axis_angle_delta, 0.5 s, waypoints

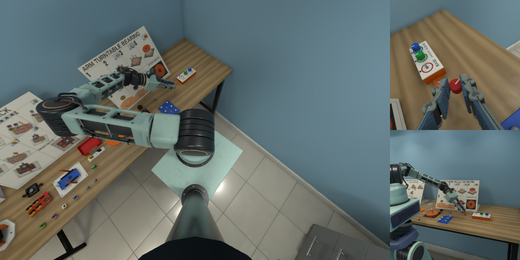R 430 -257 68, -34 -71 -61, -90 43 0, 22. Base. Camera -45 92 738, 23 -28 -93, -78 -63 0

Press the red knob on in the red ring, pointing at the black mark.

position: 0.3 -1.3 2.0; rotation: 0.08 -0.02 1.00 16.3; gripper: 1.0
base: 0.0 0.0 0.0
